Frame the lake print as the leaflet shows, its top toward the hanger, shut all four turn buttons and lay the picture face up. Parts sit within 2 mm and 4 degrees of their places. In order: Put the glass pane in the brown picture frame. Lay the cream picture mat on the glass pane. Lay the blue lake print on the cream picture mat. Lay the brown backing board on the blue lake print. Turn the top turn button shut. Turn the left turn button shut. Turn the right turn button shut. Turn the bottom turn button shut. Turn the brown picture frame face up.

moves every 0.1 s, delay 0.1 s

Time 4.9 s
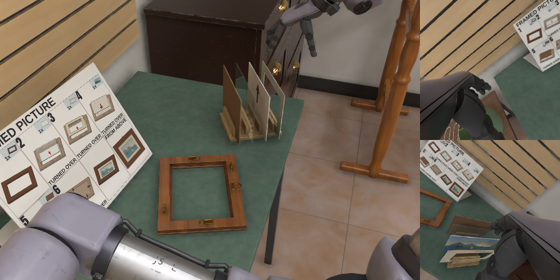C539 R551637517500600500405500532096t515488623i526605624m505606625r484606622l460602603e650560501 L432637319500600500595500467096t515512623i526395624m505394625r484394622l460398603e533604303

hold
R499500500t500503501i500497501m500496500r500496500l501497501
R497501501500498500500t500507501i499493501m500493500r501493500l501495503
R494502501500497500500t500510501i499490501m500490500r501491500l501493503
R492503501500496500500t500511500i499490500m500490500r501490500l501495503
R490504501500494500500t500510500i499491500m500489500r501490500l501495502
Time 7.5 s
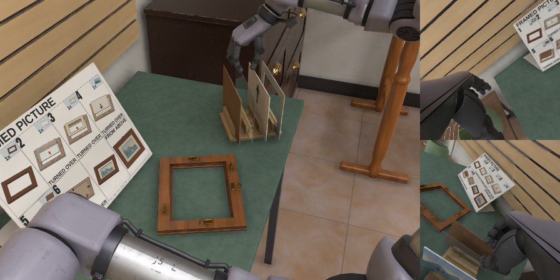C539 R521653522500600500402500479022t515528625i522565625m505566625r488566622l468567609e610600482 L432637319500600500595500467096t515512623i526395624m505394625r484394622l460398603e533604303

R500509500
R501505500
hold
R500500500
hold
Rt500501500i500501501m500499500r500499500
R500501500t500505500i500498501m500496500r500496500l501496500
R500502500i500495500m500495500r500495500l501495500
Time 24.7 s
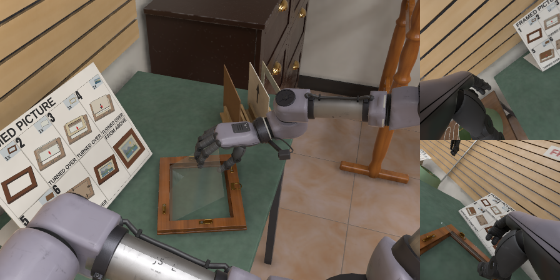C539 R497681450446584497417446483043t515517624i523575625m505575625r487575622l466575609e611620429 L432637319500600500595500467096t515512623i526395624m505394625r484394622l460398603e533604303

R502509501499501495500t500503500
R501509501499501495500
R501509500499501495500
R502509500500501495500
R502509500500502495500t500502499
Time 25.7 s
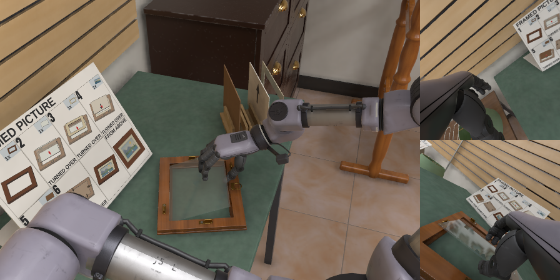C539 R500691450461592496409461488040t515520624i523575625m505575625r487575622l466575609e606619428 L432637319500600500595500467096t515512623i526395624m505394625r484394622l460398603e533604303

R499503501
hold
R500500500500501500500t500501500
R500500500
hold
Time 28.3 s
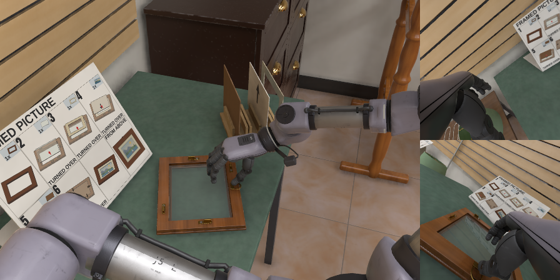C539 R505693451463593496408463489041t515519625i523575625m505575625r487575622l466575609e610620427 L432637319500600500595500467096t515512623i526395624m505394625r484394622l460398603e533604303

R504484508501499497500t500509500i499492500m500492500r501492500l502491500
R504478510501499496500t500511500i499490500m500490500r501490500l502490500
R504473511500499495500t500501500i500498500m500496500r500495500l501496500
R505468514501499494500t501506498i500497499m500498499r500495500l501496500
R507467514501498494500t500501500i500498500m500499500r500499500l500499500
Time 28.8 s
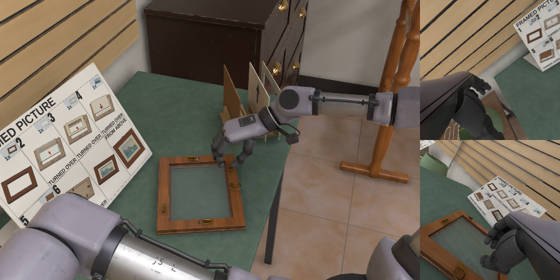C539 R508681456470595496405470487022t515528625i522566625m505565625r488565622l468564609e613620428 L432637319500600500595500467096t515512623i526395624m505394625r484394622l460398603e533604303

R509467514501498494500t500503500i500496500m500496500r500497500l500498500
R509468515501498494500t500502501i500496501
R507470516500498494500t500504499i500498499m500499500r500498500
R506473518500499494500t501513496i499493498m500497499
R508476521501499494500t500501500i500499500m500501500
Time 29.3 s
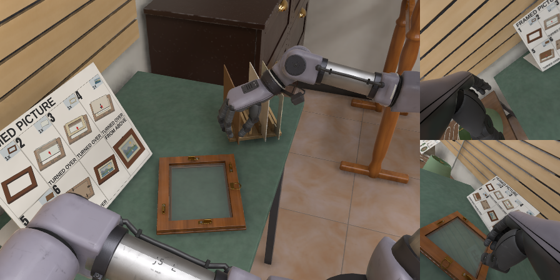C539 R512664465481598497403481483012t515534624i522560625m505562625r488561622l469562609e616619435 L432637319500600500595500467096t515512623i526395624m505394625r484394622l460398603e533604303

R511481525501498495500t500504499i500497500m500499500
R514486529500499496500t501507497i500495498m500498499
R515490531500499496500t500496501i500502500m500499500
R514494531501499496500m500500501
R514496531500499496500t499492503
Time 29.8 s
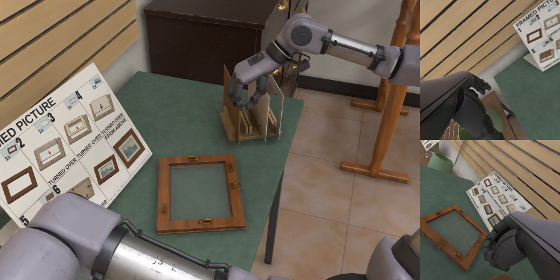C539 R520655480490599498402490481005t516539623i521557624m505560624r488561622l469562609e620616452 L432637319500600500595500467096t515512623i526395624m505394625r484394622l460398603e533604303

R516497531500499496500
R517496533501499496500
R516496533501499496500
R517496534500499497500
R517496534500499498500
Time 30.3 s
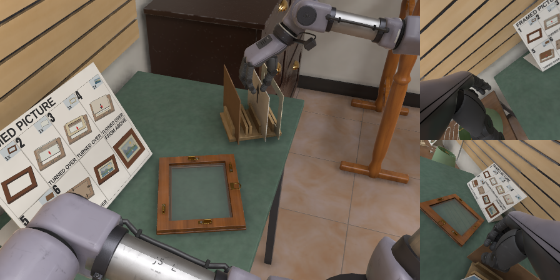C539 R528653498498600499402497479012t515533624i522560625m505560625r488561622l469562609e626607471 L432637319500600500595500467096t515512623i526395624m505394625r484394622l460398603e533604303

R517500533500500498500
R514503532500500498500
R513506531
R514508531
R513508527
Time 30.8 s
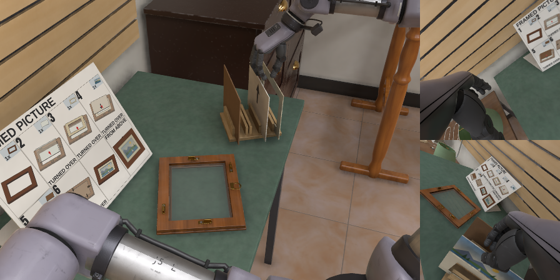C539 R537655516500600499402500478012t515533624i522560625m505560625r488561622l469562609e630596484 L432637319500600500595500467096t515512623i526395624m505394625r484394622l460398603e533604303

R511506523
R507503517
R505502512
R503501506
hold
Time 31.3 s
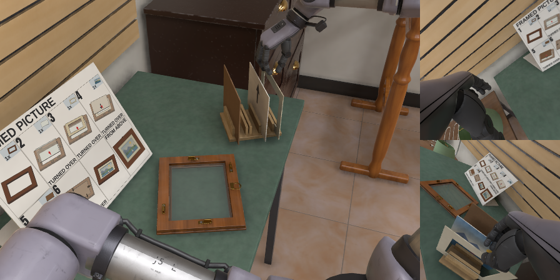C539 R541657526500600499402500478012t515533625i522560625m505560625r488561622l469562609e630592489 L432637319500600500595500467096t515512623i526395624m505394625r484394622l460398603e533604303

hold
hold
R500502500
R500504499
R499505499
R499506500
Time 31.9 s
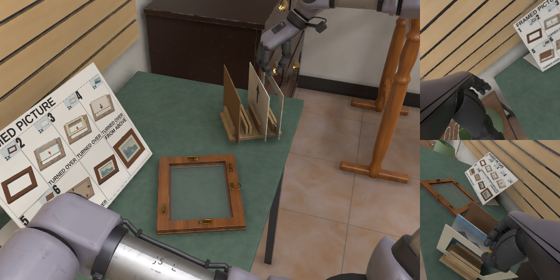C539 R542658526500600499402500478012t515533624i522560625m505560625r488561622l469562609e629592489 L432637319500600500595500467096t515512623i526395624m505394625r484394622l460398603e533604303

R499506500
R500505500501500500500
R500505500
R500506500
R500506500
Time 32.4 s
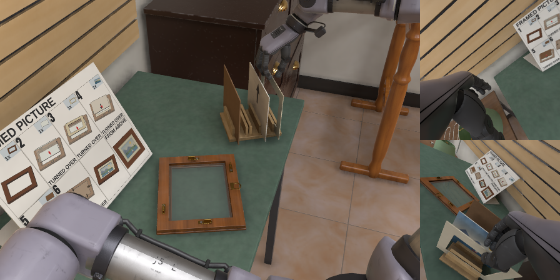C539 R541661526500600500402500478012t515533624i522560625m505560625r488561622l469562609e628594487 L432637319500600500595500467096t515512623i526395624m505394625r484394622l460398603e533604303

R500506499
R500505499
R501505500
R501505500
R501505500
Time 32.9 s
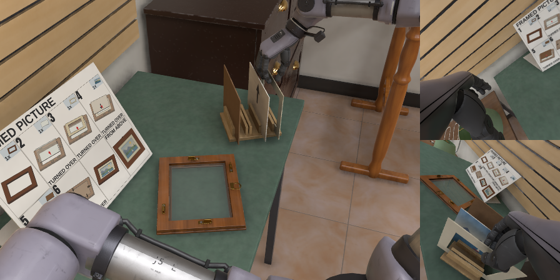C539 R542664526501600500402500478012t515533625i522560625m505560625r488561622l469562609e627596486 L432637319500600500595500467096t515512623i526395624m505394625r484394622l460398603e533604303

R500504499
hold
hold
hold
R500500500501501501500t500503500m500498500r500498500l500499500
Rt500506500i500497501m500495500r500495500l501496500
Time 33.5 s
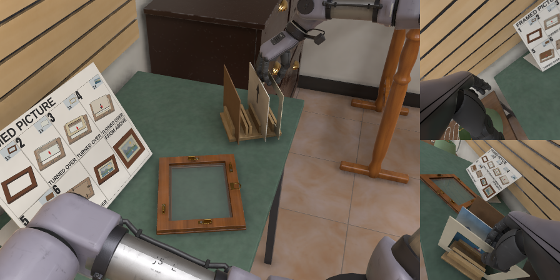C539 R542666525500600500402500478012t515533624i522560625m505560625r488561622l469562609e626597485 L432637319500600500595500467096t515512623i526395624m505394625r484394622l460398603e533604303

R500500500500501500500m500495500r500495500l501496500
Rt500505500i500495500m500495500r500495500l501496500
R500499500500501500500t500505500i499493500m500495500r500495500l501496500
R500500499i499494500m500495500r500495500l501496500
Rt501505498i500498499m500499499r500495500l501494500
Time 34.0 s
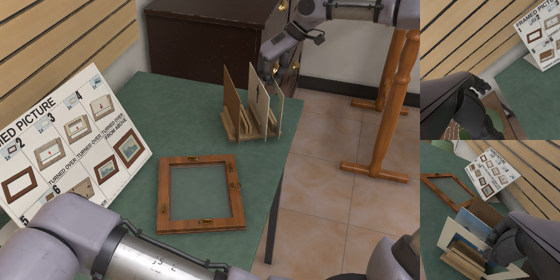C539 R541666525500600501402500480000t515540625i521555626m505554626r489554622l470556609e627597485 L432637319500600500595500467096t515512623i526395624m505394625r484394622l460398603e533604303

Rt501510496i500498498m500499498r500498499
Rt502513495i500498498r500497499
R500500500t501513496i500496498m500497499
Rm500496499
hold
Rt502512496r500496498
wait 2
R500498500
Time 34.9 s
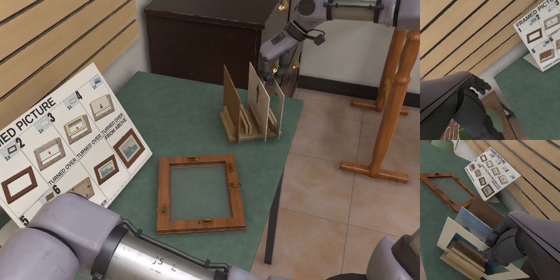C539 R541666525500600501402500480000t515540625i521553625m505553626r489552622l471552610e627597485 L432637319500600500595500467096t515512623i526395624m505394625r484394622l460398603e533604303

R500496501
R500495501
R500493500
R499487500
R499480500
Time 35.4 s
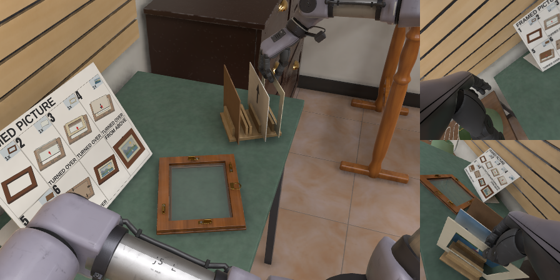C539 R541663525500600501402500480000t515540625i521553625m505553626r489552622l471552610e628596486 L432637319500600500595500467096t515512623i526395624m505394625r484394622l460398603e533604303

R499474500
R500470499
R500467500
R500468500r500499500
R499467501
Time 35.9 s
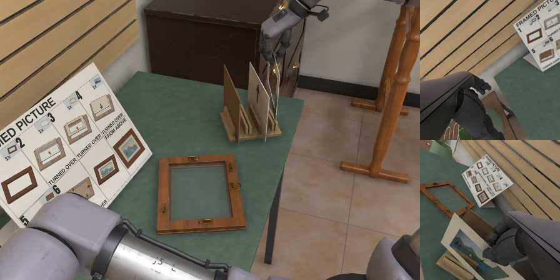C539 R541647525500600501402500481000t515541625i521555625m505553626r489550621l471551609e634587492 L432637319500600500595500467096t515512623i526395624m505394625r484394622l460398603e533604303

R499468501
R499468501
R500469500
R499470497
R498474494499500501500
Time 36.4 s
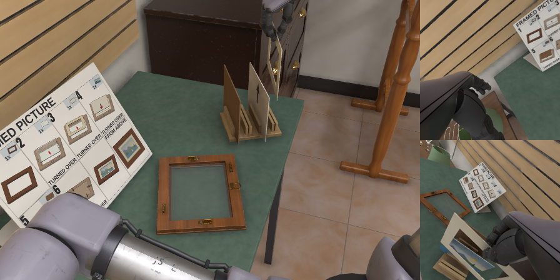C539 R541629525500600501402500481000t515541625i521555625m505553626r489551622l471551609e639570502 L432637319500600500595500467096t515512623i526395624m505394625r484394622l460398603e533604303

R493483488499500503500
R489492483499500504500
R486498478499501505500
R484501476499501506500
R483503474499500506500
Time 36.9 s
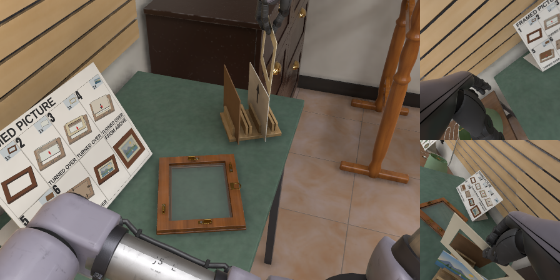C539 R535623517493600500402493482000t515541625i521555625m505553626r489551622l471551609e640564504 L432637319500600500595500467096t515512623i526395624m505394625r484394622l460398603e533604303

R483504474499500506500
R483504474499500506500
R483504473499500506500
R483503474500501506500
R483502474500501506500
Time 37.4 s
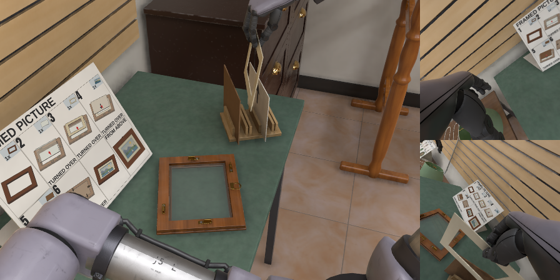C539 R526625502482598498403482482000t515541625i521555625m505553626r489551622l471551609e637584494 L432637319500600500595500467096t515512623i526395624m505394625r484394622l460398603e533604303

R482502473499500506500
R481503473499500506500
R482504474499500506500
R483506474499500506500
R483508475500501506500
